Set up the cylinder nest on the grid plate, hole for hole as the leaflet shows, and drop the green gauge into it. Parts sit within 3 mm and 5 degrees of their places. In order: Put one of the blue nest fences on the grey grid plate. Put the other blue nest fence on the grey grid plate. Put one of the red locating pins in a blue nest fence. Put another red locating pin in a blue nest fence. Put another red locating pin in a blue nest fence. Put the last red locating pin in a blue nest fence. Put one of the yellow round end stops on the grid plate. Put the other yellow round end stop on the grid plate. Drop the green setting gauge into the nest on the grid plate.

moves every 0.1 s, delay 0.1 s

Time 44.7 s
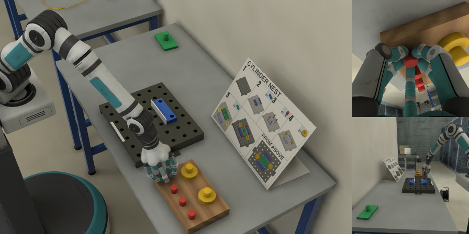C546 R488826500531594484572466440024t500480647i517495648m512516647r488516648l482494648e398704546

Rt500515492i481506488m488484489r513483488l520506488
Rt500516491i480507487m487483488r513482487l521507487
R499495500i480506487m488483488
R499488500t500515492
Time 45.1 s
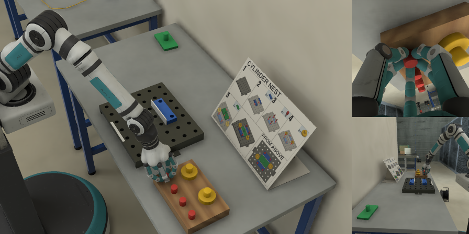C546 R488827500531594484572466440020t500482646i516495646m510515646r489514647l483495646e398704545

R499479500
R499472500
R499468509499498500500
R498467524500496500500
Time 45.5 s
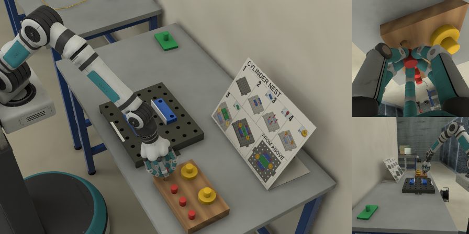C546 R488817500531594484572466440019t500482646i516495646m510514646r489514646l483495646e395701547

R496471539500493501500
R495477548500491501500
R495483553500490501500
R495487554501490502500
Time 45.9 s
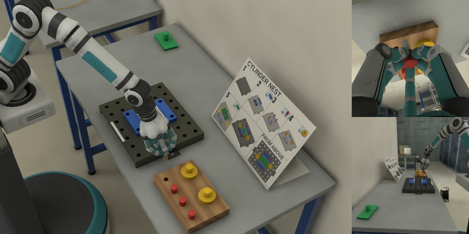C546 R487806517532594487579466449019t500482646i516495646m510514646r489514646l483495646e387694555

R495490555501489502500
R495494555501489501500
R495498555501489501500
R495499555501489501500
